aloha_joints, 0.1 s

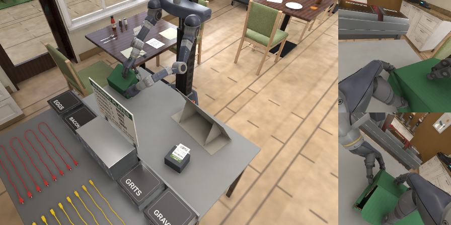R joints -4 53 -45 79 7 -89 46, 581 29 925, 6 0 -100, 100 1 6, 96, tips 15 -13 123, 24 99 126, 6 99 126, -10 40 66, -22 39 60. L joints 19 55 -32 42 69 -67 5, 660 104 861, -25 -70 -67, -97 15 20, 86, tips 18 4 125, 24 -98 126, 6 -96 125, -10 -41 62, -21 -40 57. Torso joints 552. Base. Camera 1353 1228 2035, -47 -47 -75, -71 71 0
[0.324, 0.952, -0.551, 0.736, 1.199, -1.173, 0.090, 0.89, 0.018, 0.004, 0.125, 0.024, -0.098, 0.126, 0.006, -0.096, 0.125, -0.010, -0.041, 0.062, -0.021, -0.040, 0.057, -0.066, 0.918, -0.785, 1.387, 0.122, -1.558, 0.809, 1.00, 0.015, -0.013, 0.123, 0.024, 0.099, 0.126, 0.006, 0.099, 0.126, -0.010, 0.040, 0.066, -0.022, 0.039, 0.060, 0.552, 0.000, 0.000, 0.000]

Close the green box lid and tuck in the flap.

[0.322, 0.947, -0.552, 0.738, 1.196, -1.168, 0.089, 0.73, 0.015, -0.008, 0.126, 0.024, -0.095, 0.126, 0.006, -0.089, 0.125, -0.010, -0.041, 0.062, -0.021, -0.041, 0.055, -0.025, 0.842, -0.856, 1.445, 0.002, -1.455, 0.865, 0.83, 0.015, 0.002, 0.127, 0.024, 0.096, 0.126, 0.006, 0.097, 0.126, -0.010, 0.040, 0.064, -0.021, 0.039, 0.058, 0.552, 0.000, 0.000, 0.000]
